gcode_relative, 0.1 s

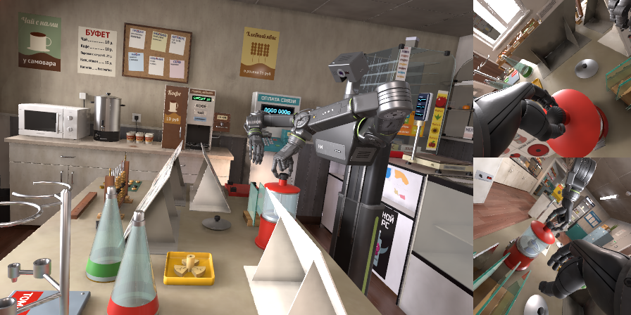R 432 -79 273, 8 20 -98, 26 94 21, 30, tips 13 18 104, 18 61 106, 4 60 105, -10 61 102, -23 62 92. L 439 141 270, -21 4 -98, -97 15 21, 27, tips 13 -18 104, 20 -58 105, 5 -58 105, -8 -33 49, -18 -34 44. Base. Camera 1070 1095 508, -41 -90 -17, -91 40 11

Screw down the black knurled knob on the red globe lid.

T1 G91 G1 X-0.1 Y-0.3 Z0.0 A0.0 B0.0 C0.0 S30.1
T2 G91 G1 X-0.7 Y-1.0 Z0.9 A-0.2 B-0.3 C-11.2 S12.5
